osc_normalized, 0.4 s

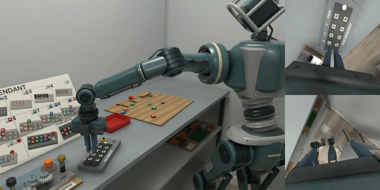R 358 -212 205, 0 0 -100, 0 -100 0, 110. L -138 738 80, 0 -1 -100, -37 -93 1, 11. Base. Camera -919 695 549, 93 -17 -33, -18 -98 0

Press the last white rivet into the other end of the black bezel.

[0.000, 0.000, 0.000, 0.000, 0.000, 0.000, -1.00, -0.060, 0.031, -0.103, 0.000, 0.000, 0.000, 0.99, 0.000, 0.000, 0.000]
